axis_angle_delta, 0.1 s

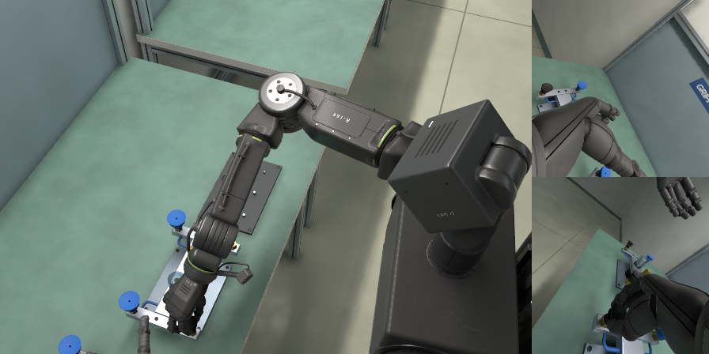R 454 49 923, -1 8 -100, 45 89 6, 15, tips 13 24 104, 21 51 106, 4 53 105, -9 36 47, -18 35 43. L 502 180 1135, 63 -77 -6, -69 -60 41, 81, tips 13 10 103, 18 -89 104, 3 -89 105, -11 -90 102, -24 -88 86. Base. Camera 219 430 1942, 14 -59 -79, -97 -24 1

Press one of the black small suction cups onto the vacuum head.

right position: 0.0 0.0 0.3; rotation: 0.75 -0.61 -0.25 0.1; gripper: 1.4; thumb: 0.0 -0.1 0.0; index: 0.0 0.1 0.0; middle: 0.0 0.1 0.0; ring: 0.0 -0.1 0.0; little: 0.0 0.0 0.0
left position: 0.0 0.0 0.0; rotation: 0.59 -0.81 -0.05 0.1
base: 0.0 0.0 0.0
